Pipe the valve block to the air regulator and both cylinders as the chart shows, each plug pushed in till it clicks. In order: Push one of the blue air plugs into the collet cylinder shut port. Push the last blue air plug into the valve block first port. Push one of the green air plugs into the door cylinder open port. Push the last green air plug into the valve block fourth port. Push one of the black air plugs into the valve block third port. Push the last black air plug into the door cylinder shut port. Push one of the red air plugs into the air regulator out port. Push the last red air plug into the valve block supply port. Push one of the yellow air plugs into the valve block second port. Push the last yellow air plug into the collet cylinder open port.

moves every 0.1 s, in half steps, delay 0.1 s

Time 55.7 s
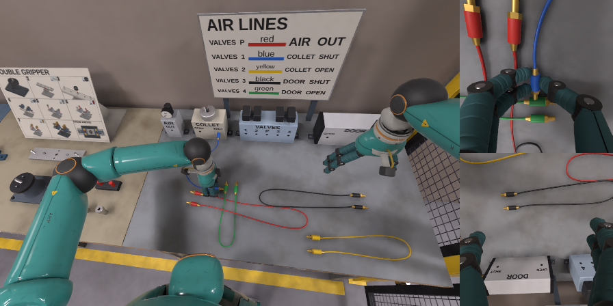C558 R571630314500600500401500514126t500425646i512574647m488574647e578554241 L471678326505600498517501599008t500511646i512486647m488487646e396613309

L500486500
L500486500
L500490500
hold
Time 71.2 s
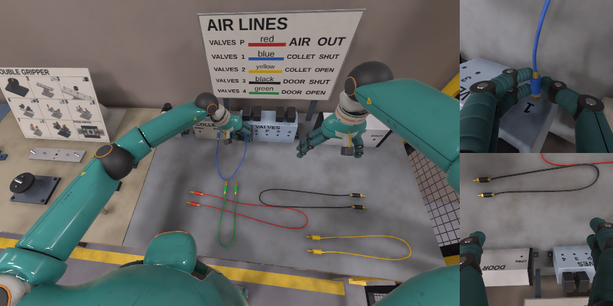C558 R555630327500600500401500514126t500425646i512574647m488574647e563554254 L501669371547588507412546514006t500512645i512488646m488488646e415616320

L499498516
hold
hold
hold
hold
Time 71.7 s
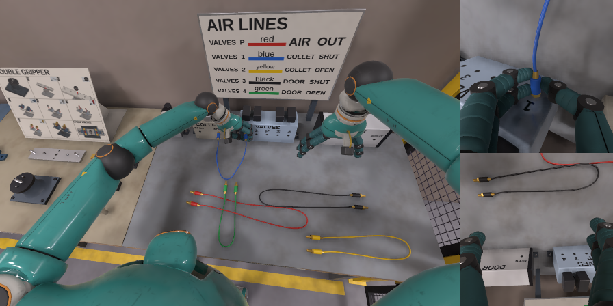C558 R556630327500600500401500514126t500425646i512574647m488574647e563554254 L501669372547588508412546514006t500512645i512488646m488488646e416616320

L499500508
L498500504
L498500502
L498500500
hold
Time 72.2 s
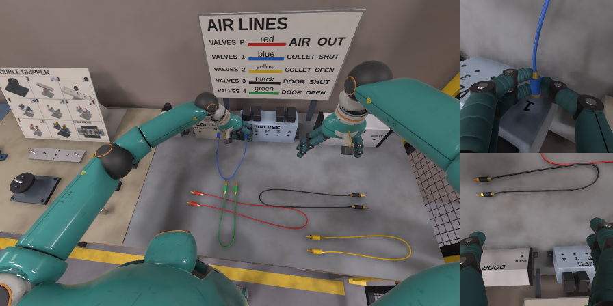C558 R556630327500600500401500514126t500425646i512574647m488574647e563554254 L501669372547588508412546514006t500512645i512489646m488488646e415616320

L498498500
hold
hold
hold
L498500496
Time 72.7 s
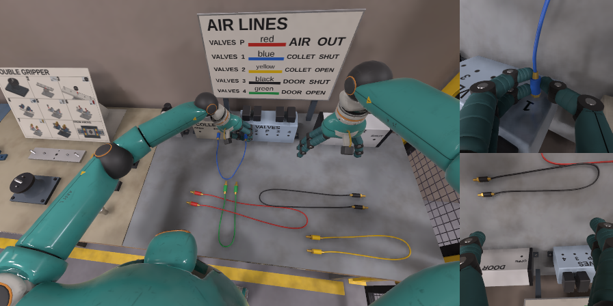C558 R556630327500600500401500514126t500425646i512574647m488574647e563554254 L501669372547588508412546514006t500512645i512489646m488488646e414616320

L498500494
hold
hold
hold
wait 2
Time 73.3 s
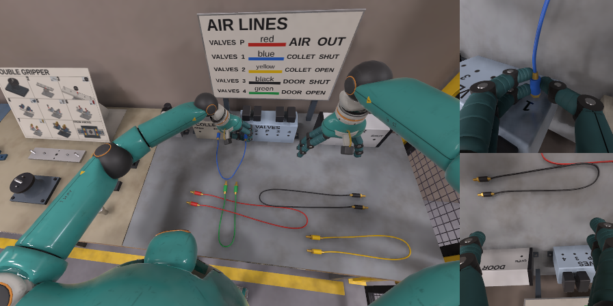C558 R556630327500600500401500514126t500425646i512574647m488574647e563554254 L501669372547588509412546514006t500511645i512489646m488488646e414616321

R500494498 L500500500500500500500
hold
hold
hold
R498496500502500500500 L500500500
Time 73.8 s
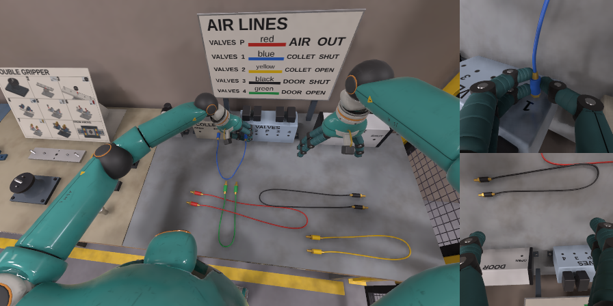C558 R556629327500600500401500514126t500425646i512574647m488574647e563554254 L501669372548588509412546514006t500511645i512489646m488488646e414616320

hold
Lt500477488m500521490
hold
Lt500483492i500514494m500515493
Lt500495498i500504498m500504498
Lt500501500i500499500m500499500
Lt500502500i500498500m500498500
Lt500503500i500497500m500497500
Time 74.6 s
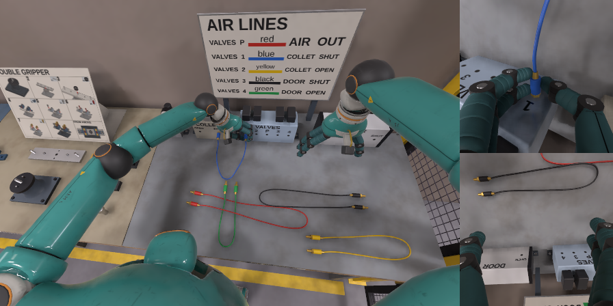C558 R555629327500600501401500514126t500425646i512574647m488574647e563554254 L501669372547588509412546514011t500514645i512486646m488485646e414616320

Lt500504500i500496500m500496500
hold
Li500497500m500498500
Lt500502500
Lt500502500
Li500499500m500499500
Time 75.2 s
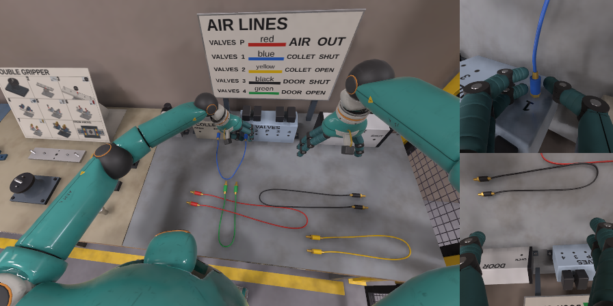C558 R555629327500600501401500514126t500425646i512574647m488574647e563554254 L501669372547588509412546514019t500519645i512482646m488482646e414616320

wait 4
L500494500
L500490500
hold
hold
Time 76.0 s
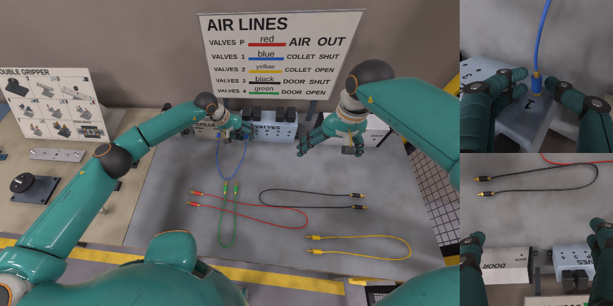C558 R555629327500600501401500514126t500425646i512574647m488574647e563554254 L501668372547588509412546514021t500519645i512482647m488481646e414616321

hold
Rt500507500i500494500m500494500 L496494500
Rt500512500i500488500m500488500 L492488495
L489480491
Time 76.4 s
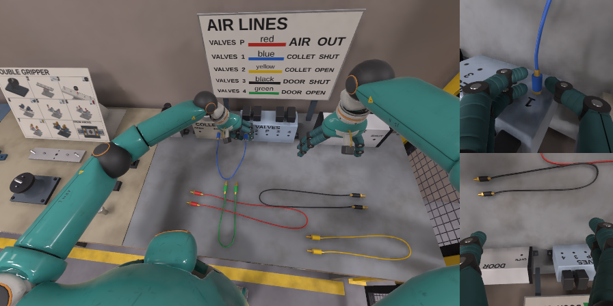C558 R555629327500600501401500514120t500431646i512568647m488568647e563554254 L500667371548588509412546514021t500519645i512482647m488481646e412615321

Rt500509499i500490499m500490499 L485478487
Rt500507500i500489500m500489500 L484474479498500500500
Rt500506500i500489500m500489500 L483474467
Rt500506500i500488500m500488500 L481474454500502502500
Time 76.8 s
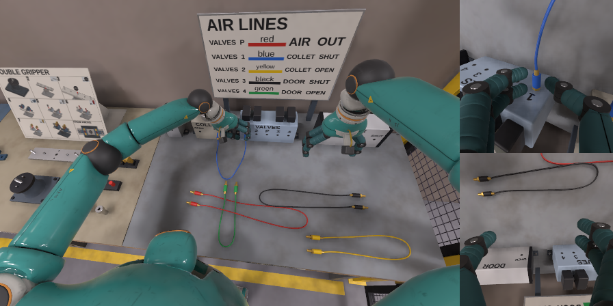C558 R555629327500600501401500514099t500441646i512556647m488556647e563554254 L497662368548588508412546513021t500519645i512482647m488481646e407614322

Rt500506500i500489500m500489500 L478476450500502506500t500505500i500495500m500496500
Rt500507500i500489500m500488500 L473480454499502508500t500510500i500490500m500491500
Rt500508500i500488500m500488500 L471484460499502508500i500491500m500491500
Rt500509500i500488500m500488500 L469486461499504508500
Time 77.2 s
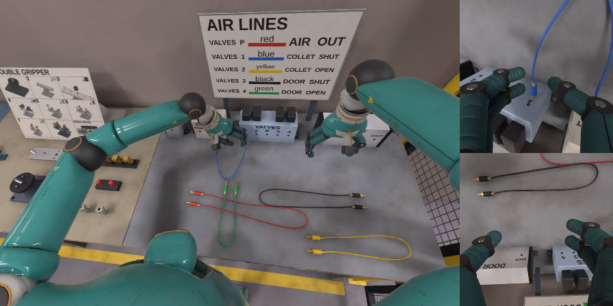C558 R555629327500600501401500514075t500449646i512542647m488541647e563554254 L491657357543590508410542515035t500527645i512475647m488475646e396610324

Rt500509500i500488500m500488500 L467484463499504508500
Rt500509500i500488500m500488500 L465484463499502508500
Rt500509500i500488500m500488500 L463486463499502508500
Rt500511500i500488500m500488500 L461486465499504508500
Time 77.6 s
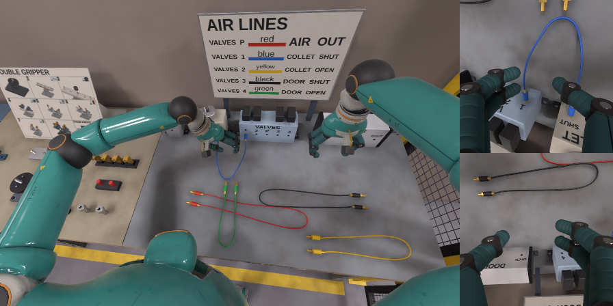C558 R555629327500600501401500514051t500459646i512528647m488528647e563554254 L483654349538592508408537517040t500529645i512472647m488472646e389607323

Rt500512500i500494500m500494500 L458486467499504508500
Rt500512500i500494500m500494500 L454486468499504508500
Rt500513500 L452488468501504508500
Rt500503499i500496499m500496499 L450490468501502510500
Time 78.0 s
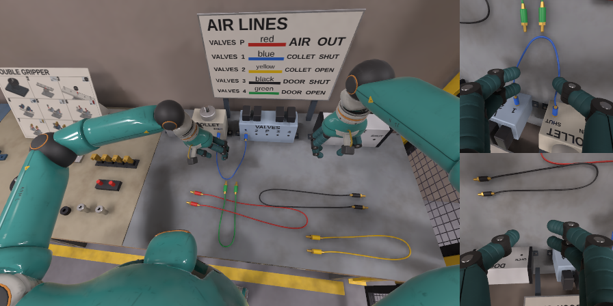C558 R555629327500600501401500514032t500471646i512521647m488520647e563554254 L474651342534594508407532519040t500529645i512472647m488472646e383604323

Rt500513495i500489496m500489496 L448488468499502510500
Rt500503500i500499500m500499500 L444488470499502508500
Rt500511497i500493498m500493498 L444490472499504508500
Rt500498502i500505502m500505502 L442490473499504508500
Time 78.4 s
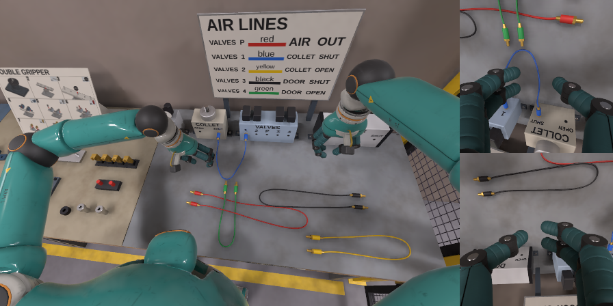C558 R555629327500600501401500514016t500481644i512515645m488514645e563554254 L461649335527596508406525521040t500529645i512472647m488472646e371601320

Rt500499501 L440490475499502508500
Rt500497502 L436490477499502508500
L433492479499504508500
L431492481499504508500
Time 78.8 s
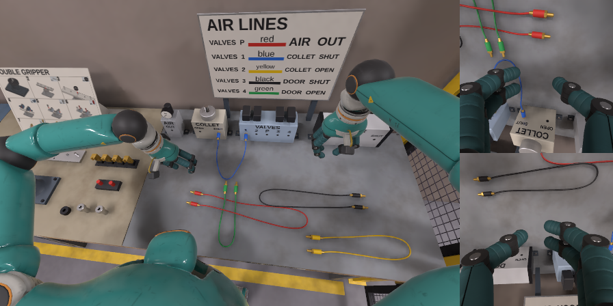C558 R555629327500600501401500514020t500480645i512518647m488518647e563554254 L447646330522597507405520523040t500529645i512472647m488472646e360598316

L429492482499502510500
L429494484499502510500
L427494486501502508500
L423494488501504508500
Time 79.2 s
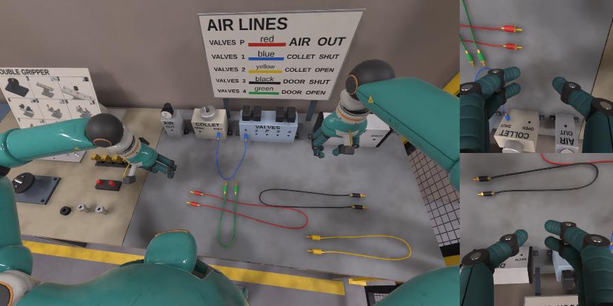C558 R555629327500600501401500514021t500481645i512518647m488518647e563554254 L433645327517598507404514525040t500529645i512472647m488472646e352596311

L420494492499504508500
L418496494499502508500
L414496495499502510500
L414496497499502510500
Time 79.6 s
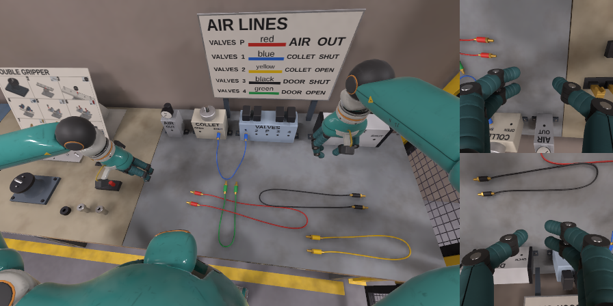C558 R555629327500600501401500514021t500481645i512518647m488518647e563554254 L415644325511599508404509527040t500529645i512472647m488472646e339593300

L414498499499502508500
L420498502502502506500
L427498504502502506500
L439500505500502506500
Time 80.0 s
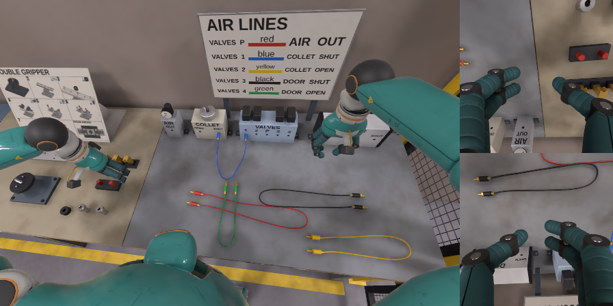C558 R555629327500600501401500514021t500481645i512518647m488518647e563554254 L395643325506600508404503529040t500529645i512472647m488472646e327588284

L449500506500502506500
L460500505
L470500504500500504500
L484500501
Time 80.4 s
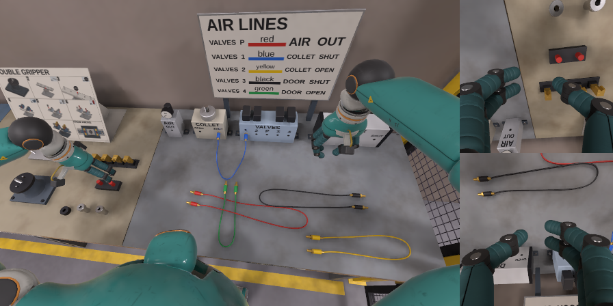C558 R555629327500600501401500514021t500481645i512518647m488518647e563554254 L387643326503600508405501530040t500529645i512472647m488472646e324587279

hold
hold
hold
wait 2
L500504502
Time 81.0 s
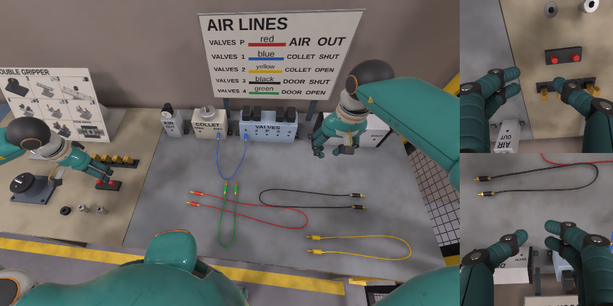C558 R555629327500600501401500514021t500481645i512518647m488518647e563554254 L386644326502600508405500530040t500529645i512472647m488472646e324586278

hold
hold
hold
R502500498
R504498496
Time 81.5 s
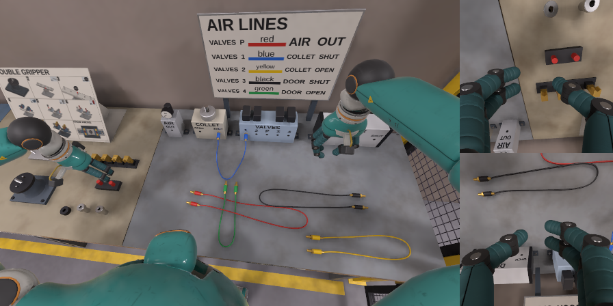C558 R556629327500600501401500514021t500481645i512518647m488518647e563554254 L386644326502600508405500530040t500529645i512472647m488472646e324587278

R510494495500504500500
R519488491502506498500
R527486486502508498500
R534484481502508500500
